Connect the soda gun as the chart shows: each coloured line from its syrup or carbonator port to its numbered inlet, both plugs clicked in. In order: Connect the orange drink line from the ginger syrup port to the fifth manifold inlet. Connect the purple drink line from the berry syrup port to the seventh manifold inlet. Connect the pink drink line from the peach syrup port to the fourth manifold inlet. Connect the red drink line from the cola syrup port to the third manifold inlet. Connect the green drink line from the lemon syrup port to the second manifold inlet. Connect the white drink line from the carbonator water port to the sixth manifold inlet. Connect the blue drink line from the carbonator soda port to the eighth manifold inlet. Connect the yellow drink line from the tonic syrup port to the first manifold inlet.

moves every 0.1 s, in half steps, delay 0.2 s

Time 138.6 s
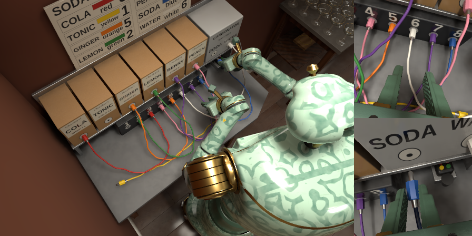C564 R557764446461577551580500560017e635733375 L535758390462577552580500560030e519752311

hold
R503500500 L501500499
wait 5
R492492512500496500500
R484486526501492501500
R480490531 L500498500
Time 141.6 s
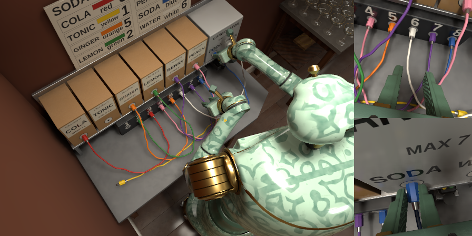C564 R551762456461577550578499563017e627726381 L535758390462577552580500560030e519752311

hold
hold
R501496496
R512484487
R521470476
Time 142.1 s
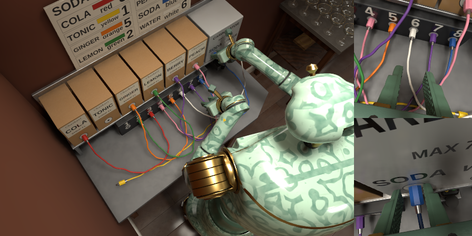C564 R550762456460577550577499563030e626726381 L535759390462577551580500560030e519752311

R532458462
R546454447
R559460438497504500500
R569470439499506499500e570524477
R579484442500508500500
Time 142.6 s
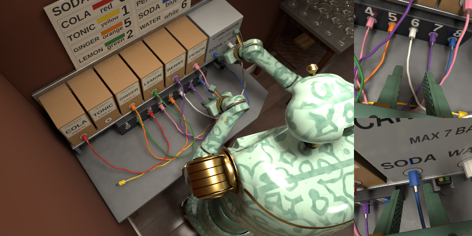C564 R557754448459576550577499563030e635731378 L535758390462577552580500560030e519752311

R584496449500512500500
R591506450499514499500
R595512446499516499500
R592512446499516499500
R585510450499514499500
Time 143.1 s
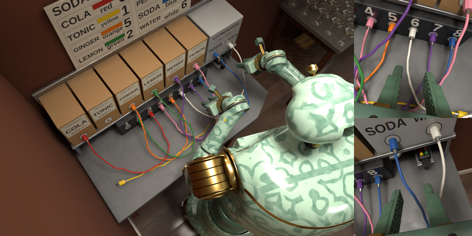C564 R578750433464576554583500556030e655737369 L535758390462577552580500560030e519752311

R569508463500512500500
R550508475500508500500
R525504487
R508500497499502499500
R500500500
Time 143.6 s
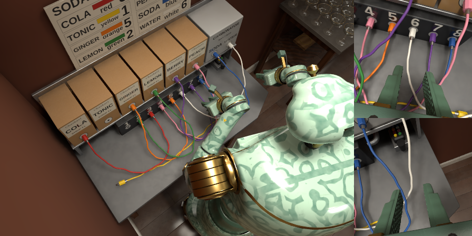C564 R598753422470576557589500546030e673738357 L535758390462577552580500560030e519752311

hold
hold
hold
B500500503
B500501515
B500503532
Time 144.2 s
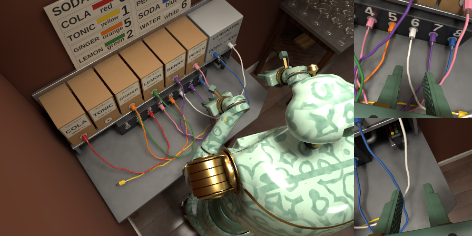C564 R599753421471577557589500546030e674738357 L535758390462577552580500560030e519752311

B499505547
B499506559
B499506566
B499506567
B499505564
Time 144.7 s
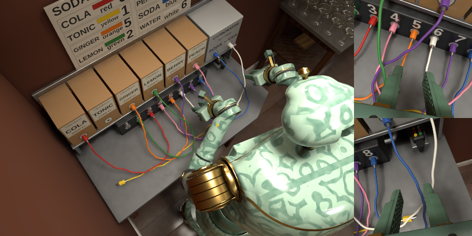C564 R584753422465577554584500555030e663738367 L524758384456577547573500568030e517752302

B499505557
B500504544
B500503528
hold
hold
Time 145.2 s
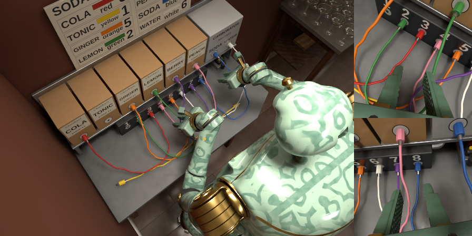C564 R551753417453577544568500573030e644738382 L502758366446577535555500584030e515752286

R504500498500502500500 L501498499 B500500500
R513502498500508500500 L494498495500498500500
R524506495500516500500 L485498489500496500500
R538508491500526500500 L478498486500494500500
R548512489500534500500 L474498481500494500500
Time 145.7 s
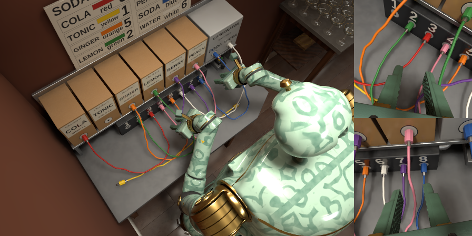C564 R550753416453577544568500573030e642738382 L500758364445577534552500585030e515752284

R550514489500538500500 L465498476500492500500
R552514488500538500505 L459498474500490500500
R553514486501538499500 L456496471500488500500e485500484
R553516486501540499497 L456496471499486501500
R555516487500540500500 L455498470499486501500
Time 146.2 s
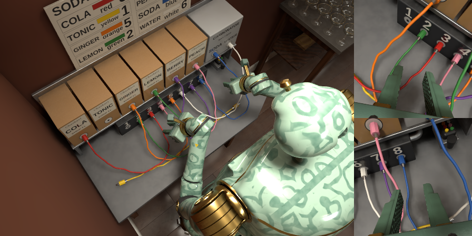C564 R562757413468577555587500550035e645743373 L491758358443577530546499589030e513753280

R555516487500540500500 L455498470500488500500
R556516489501540499500 L454500467501488501500
R555516487501538499500 L457502464500486503500e485500478
R553518486500538500500e498514452 L458502462499484501500e486500479
R552522485500540500505e495512449 L458506462500484500500
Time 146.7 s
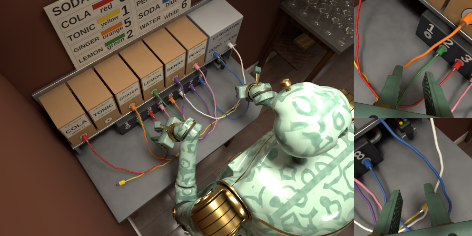C564 R577761410490577563599500516032e646748358 L479758350440577523536500593030e510753276

R552524485500540497500e492510449 L463508461500484500500
R550526483500540497500 L464510456500484500500
R550530481500538500497 L465512458500484500500
R549538479500538500500 L467514459500484500500
R547552475501538499500 L470516459499484501500
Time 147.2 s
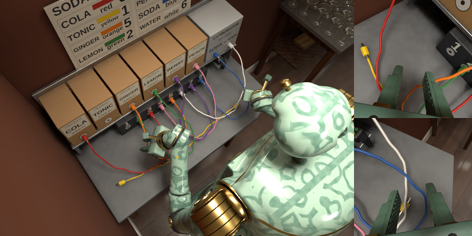C564 R589766406511577563599500483037e645751345 L469759341437576515523500597030e507753269

R543568474501538499500e504500463 L471520458499484501500
R534582474500534500500e506498476 L471520458500482500500e492498474
R524592479500528500500e502498486 L472522459500482500500
R508590494500516500500e497500506 L473524462500482500500
R492576512e491504525 L474528463500482500500
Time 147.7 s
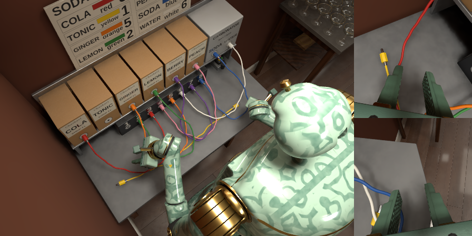C564 R602783399534576555585500447034e646751334 L460764328436576504506500600030e506753261

R473542532e473508535 L476530464500482500500
R461512549499500501500e458510540 L477534466500482500500
R457496556e453510543 L482536473500482500500
R460492556e455508543 L486538479500482500500
R463482553e457504539 L492540485500484500500
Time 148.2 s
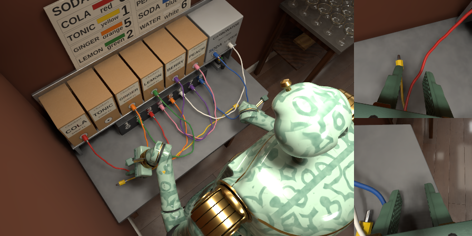C564 R599799405538576552581500441034e640753340 L453772319436576493489500599030e504751255

R463472544e456502533 L497542489500486500500
R456474519 L498542493500486500500
R450482493 L497540497500488500500
R453494471 L499534499500490500500
R461502459 L499530499500492500500
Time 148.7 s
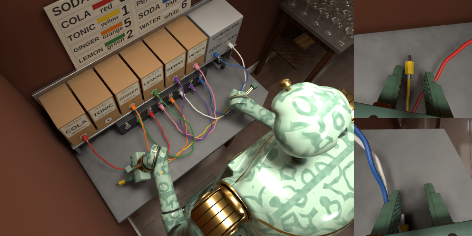C564 R588794416538577552581500441034e628754349 L450784315437576484474500597030e505752255

R471506458 L500522500500494500500
R478506461 L500516500500494500500
R488504478 L500510500
Re501500501
hold
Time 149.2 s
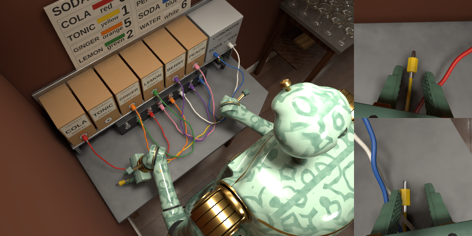C564 R578794407538576552581500441034e620755343 L450791315439576478467500594030e506752258

hold
hold
hold
R516498503500500500503
R531500507500502500503
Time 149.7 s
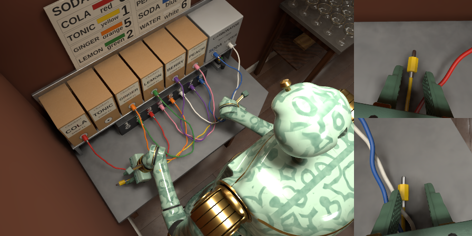C564 R578795406538577552581500441034e620755343 L450792315439576478467500594030e506752258

R532508513500502500496
R519514517500502500500
R498512523
R480506525
R470502521
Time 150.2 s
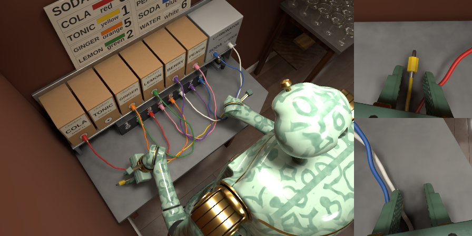C564 R583797409539577551580500440032e625755344 L450792315439576478467500594030e506752258

R468498511e471496520
R470498497
R477498487
R487498488
hold
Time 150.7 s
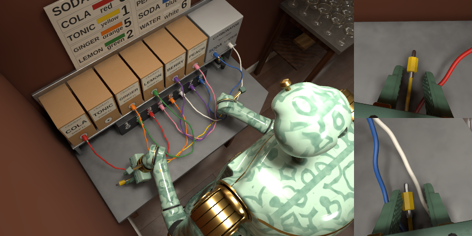C564 R576797412539577551580500440032e618754348 L450792315439576478467500594030e506752258

hold
hold
R502490483500500500505
R507480466
R522484452
R536494449500500500497e538504458
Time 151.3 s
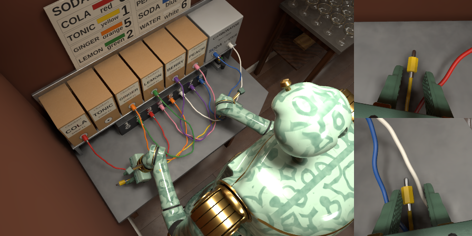C564 R575797411539577551580500440032e617754346 L450792315439576478467500594030e506752258

R543500447e548502459
R548502449e550498459
R556506467e555494472
R562512488e560492490
R560516514e556492510
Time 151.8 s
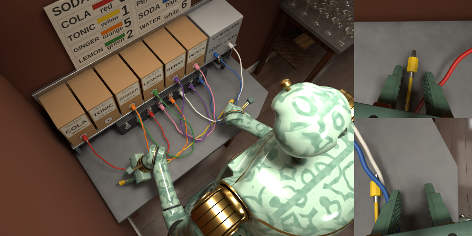C564 R584794396538577551580500440034e627755334 L450792315439576478467500594030e506752258

R553520531e544492523
R529520545e520496534
R505518554e496500543
R483514555e475504545 L500500500
R469508553e463504544
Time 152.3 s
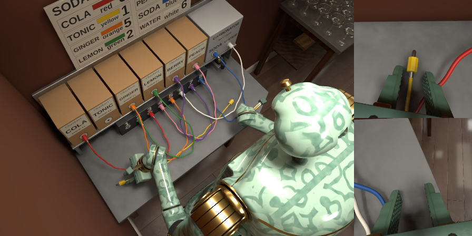C564 R597799401539577551580500440034e639753337 L450792315439576478467500594030e506752258

R460502550e455504543
R459498549e454502542
R460498547e455498540
R463498544e459496539
R465498539e463494534
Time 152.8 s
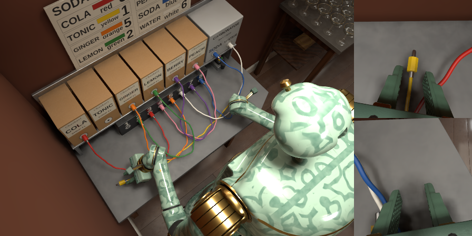C564 R591801414539577551580500440034e630754349 L450792315439576478467500594030e506752258

R472498531e470494527
R484498518e484496515
Re495500506
hold
hold
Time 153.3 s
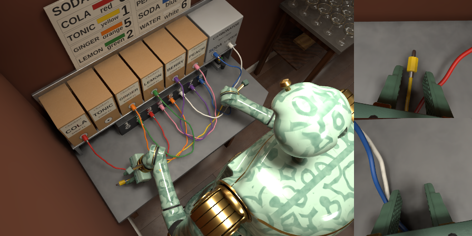C564 R582801424539577551580500440033e621753357 L450792315439576478467500594030e506752258

hold
hold
R515500489
R533498479500498500500
R547496472500496500500
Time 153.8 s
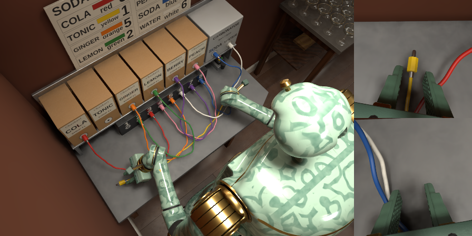C564 R582801424539577551580500440034e621753357 L450792315439576478467500594030e506752258

R552492469500496500500e561500474
R560492476e567494480
R565494488501498499500
R556496497
R544496499
